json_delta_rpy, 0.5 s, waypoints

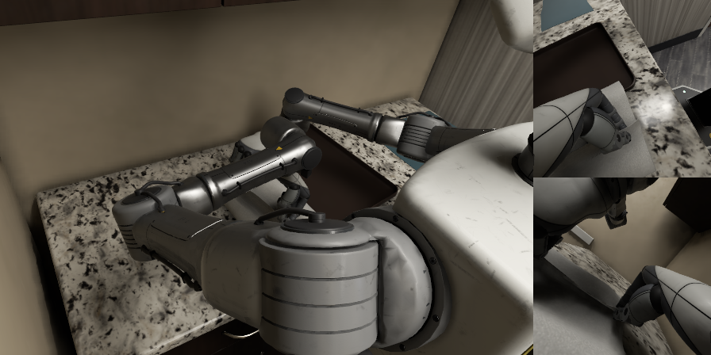R 655 -10 33, -5 51 -86, -13 85 51, 0, tips 17 42 136, 18 58 136, 7 48 67, -11 46 60. L 464 -39 31, -28 44 -85, -13 86 49, 0, tips 17 -42 134, 18 -58 134, 7 -48 68, -11 -47 60. Camera -47 414 766, 61 -45 -66, -51 -85 11

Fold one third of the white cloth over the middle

{"right": {"position": {"x": -5.6, "y": 35.4, "z": 28.4}, "rotation": {"roll": 0.1, "pitch": 0.1, "yaw": 0.0}, "thumb": {"thumb_x": 2.7, "thumb_y": 25.0, "thumb_z": -9.8}, "index": {"index_x": 4.1, "index_y": -23.3, "index_z": -10.2}, "middle": {"middle_x": 0.0, "middle_y": -0.2, "middle_z": 0.4}, "ring": {"ring_x": 0.0, "ring_y": -0.8, "ring_z": 0.6}}, "left": {"position": {"x": -4.2, "y": 35.1, "z": 28.5}, "thumb": {"thumb_x": 1.5, "thumb_y": -17.7, "thumb_z": -7.0}, "index": {"index_x": 2.4, "index_y": 15.5, "index_z": -6.9}, "middle": {"middle_x": -0.1, "middle_y": 0.1, "middle_z": 0.4}, "ring": {"ring_x": 0.0, "ring_y": -0.1, "ring_z": 0.0}}}
